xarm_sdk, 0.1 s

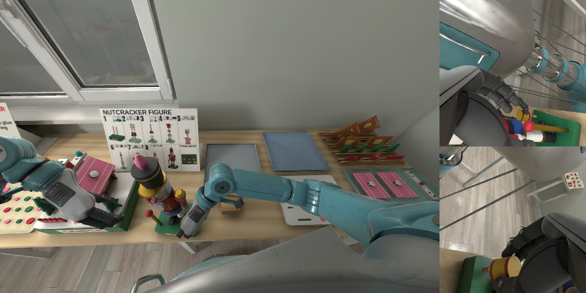R 267 33 85, 23 21 -95, -63 78 2, 25, tips 15 27 124, 24 66 126, 6 67 125. L 317 212 232, 15 -28 -95, 82 57 -4, 50, tips 15 -14 124, 24 -79 125, 7 -79 125. Base. Head -16 48. Camera 111 -21 624, 64 -18 -74, -28 -96 0
right.set_servo_cartesian([267.2, 33.4, 85.4, 178.8, 18.1, -141.4])
right.set_gripper_position(220)
right.move_thumb(15.2, 26.5, 124.3)
right.move_index(23.6, 65.8, 125.8)
right.move_middle(6.1, 66.9, 125.3)
left.set_servo_cartesian([316.8, 212.2, 231.8, -177.6, 18.4, 125.4])
left.set_gripper_position(444)
left.move_thumb(14.8, -14.0, 124.2)
left.move_index(24.2, -78.9, 125.0)
left.move_middle(6.7, -79.5, 125.2)
base.move(0.0, 0.0, 0.0)
head.move(-16.0, 48.1)

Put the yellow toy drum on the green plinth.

right.set_servo_cartesian([266.4, 37.8, 73.4, 178.6, 18.2, -141.5])
right.set_gripper_position(88)
right.move_thumb(15.9, 39.6, 121.2)
right.move_index(23.1, 58.0, 123.8)
right.move_middle(5.9, 62.1, 123.7)
left.set_servo_cartesian([316.9, 211.5, 231.7, -177.6, 18.4, 125.4])
left.set_gripper_position(449)
left.move_thumb(14.9, -13.5, 124.4)
left.move_index(24.3, -79.0, 125.0)
